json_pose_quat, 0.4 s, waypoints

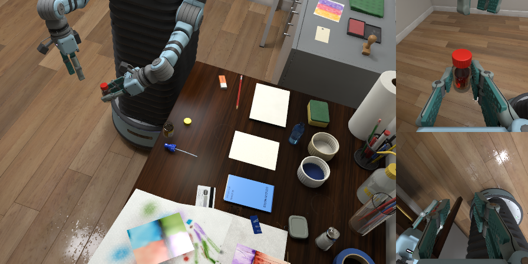R 503 -103 802, 4 23 -97, -58 -79 -21, 44. L 501 2 732, 28 -77 -57, -95 -31 -6, 31. Camera 1280 483 1712, -60 -11 -79, -31 95 11
{"right": {"position": [0.503, -0.103, 0.802], "rotation": [0.114, -0.946, 0.304, 0.017], "gripper": 0.044}, "left": {"position": [0.501, 0.002, 0.732], "rotation": [0.250, 0.708, -0.534, 0.389], "gripper": 0.031}}

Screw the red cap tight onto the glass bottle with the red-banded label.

{"right": {"position": [0.501, -0.085, 0.803], "rotation": [0.131, -0.989, 0.074, 0.009]}, "left": {"position": [0.500, -0.051, 0.726], "rotation": [0.251, 0.696, -0.563, 0.368], "gripper": 0.000}}
